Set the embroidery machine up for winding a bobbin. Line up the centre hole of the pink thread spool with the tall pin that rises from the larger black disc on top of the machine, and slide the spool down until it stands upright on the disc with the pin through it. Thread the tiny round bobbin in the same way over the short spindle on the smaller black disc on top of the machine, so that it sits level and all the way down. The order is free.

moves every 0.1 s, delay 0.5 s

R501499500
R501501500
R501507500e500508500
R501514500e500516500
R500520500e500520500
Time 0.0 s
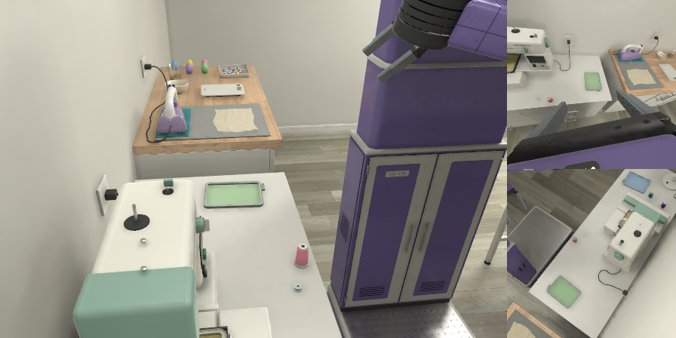C530 R583567509432571516489469594110e580522429

R500523500e500521500
R501524500e500523500
R501522500e500523500
R501521500e500522500
R500520500e500521500
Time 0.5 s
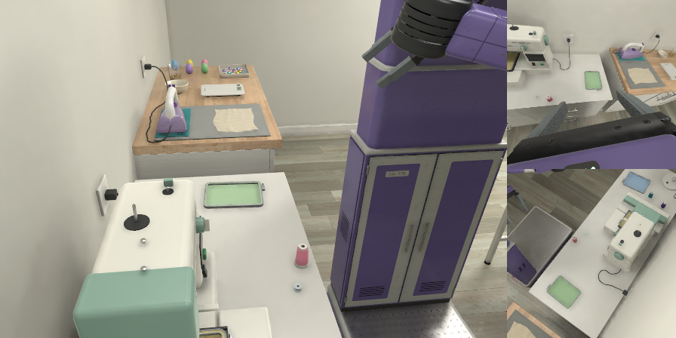C530 R583572509432571516489469594110e580526429

R500518500e500519500
R501516500e500518500
R501517500e500519500
R501516500e500518500
R501511500e501515500
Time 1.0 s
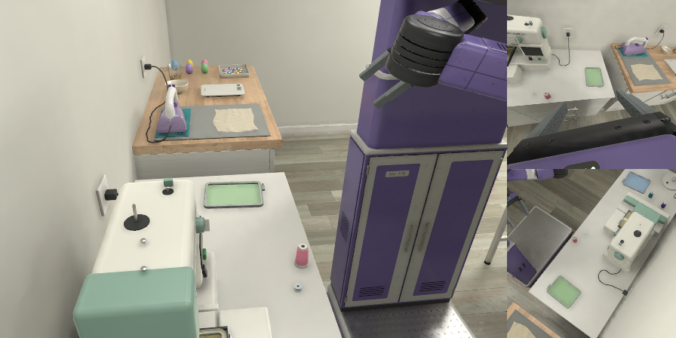C530 R583586509432571516489469594110e580538429

hold
R500500500
hold
hold
hold
